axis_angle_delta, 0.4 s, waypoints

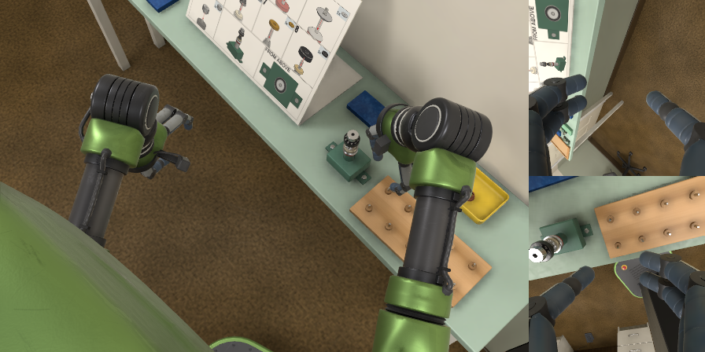R 514 -68 1050, 1 1 -100, -51 -86 -1, 45, tips 0 -31 146, 12 30 146, -12 31 147. L 392 298 1047, 57 7 -82, -82 10 -56, 60, tips 0 39 146, 12 -38 146, -12 -38 146. Base. Camera 71 -118 1867, 36 26 -89, 48 -88 -6

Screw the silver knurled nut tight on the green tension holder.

right position: -0.6 -1.1 0.1; rotation: -0.33 0.73 0.60 0.6; gripper: 5.0; thumb: 0.0 -0.2 0.0; index: 0.0 0.3 0.0; middle: 0.0 0.2 0.0
left position: 0.1 0.1 -0.1; rotation: 0.39 0.83 -0.40 0.7; gripper: 6.0; thumb: 0.0 0.1 0.0; index: 0.0 -0.1 0.0; middle: 0.0 -0.1 0.0
base: 0.0 0.0 0.0
